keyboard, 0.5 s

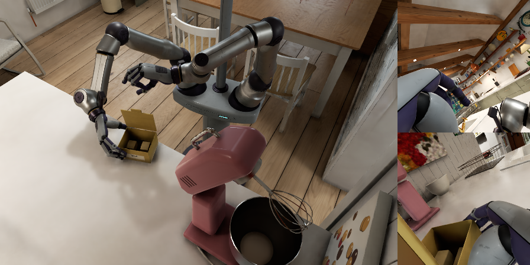R -273 855 651, 88 44 -18, -20 0 -98, 101, tips 16 -8 136, 28 113 137, 5 107 138, -17 108 134. L -239 675 762, -76 64 -12, 63 77 10, 23, tips 16 -19 137, 25 -82 139, 6 -36 99, -11 -31 88. Camera 902, 0 78 63, 100 0 0

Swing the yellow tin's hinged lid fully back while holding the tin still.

R> a9 r1 w3 q4 x10 thumb 0 3 1 index 0 -2 1 middle 0 -2 -1 L> x1
